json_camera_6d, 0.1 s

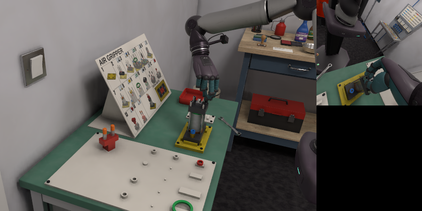R 166 -34 1030, -6 89 46, 31 45 -83, 9, tips 15 34 124, 25 58 126, 6 59 125, -10 43 56, -22 42 51. Base. Camera 588, 6 -89 -46
{"arm": {"position": [0.166, -0.034, 1.030], "rotation": [0.948, -0.093, 0.304, 0.312, 0.454, -0.835], "gripper": 0.009, "thumb": [0.015, 0.034, 0.124], "index": [0.025, 0.058, 0.126], "middle": [0.006, 0.059, 0.125], "ring": [-0.010, 0.043, 0.056], "little": [-0.022, 0.042, 0.051]}, "base": [0.000, 0.000, 0.000]}

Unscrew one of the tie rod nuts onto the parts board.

{"arm": {"position": [0.168, -0.044, 1.025], "rotation": [0.972, 0.159, -0.175, -0.228, 0.435, -0.871], "gripper": 0.012, "thumb": [0.015, 0.034, 0.124], "index": [0.025, 0.061, 0.126], "middle": [0.006, 0.061, 0.125], "ring": [-0.010, 0.042, 0.058], "little": [-0.022, 0.041, 0.052]}, "base": [0.000, 0.000, 0.000]}
